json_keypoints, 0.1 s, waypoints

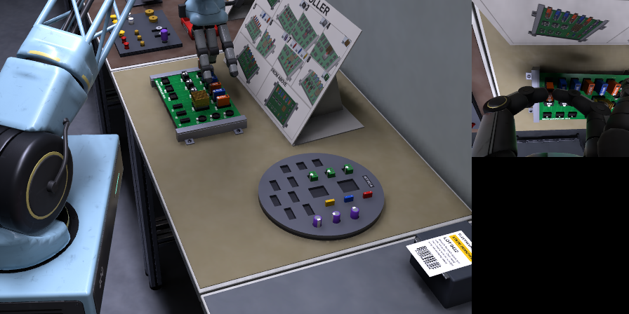R 316 804 72, 0 -7 -100, 31 -95 7, 6, tips 0 -16 158, 30 127 155, 0 13 160, -30 108 170. Camera 346 -684 919, 2 79 -62, 100 -3 0
{"arm": {"points": [316.1, 813.0, 191.9, 312.2, 816.5, 71.4, 320.1, 792.1, 73.1], "thumb": [0.0, -15.6, 157.9], "index": [30.3, 126.7, 154.8], "middle": [0.0, 13.4, 160.0], "ring": [-30.3, 107.8, 170.4]}}

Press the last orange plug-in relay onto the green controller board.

{"arm": {"points": [315.8, 812.1, 182.0, 313.0, 813.9, 61.6, 319.2, 794.9, 62.9], "thumb": [0.0, -11.5, 155.8], "index": [30.3, 127.3, 155.3], "middle": [0.0, 6.5, 156.8], "ring": [-30.3, 111.4, 167.8]}}
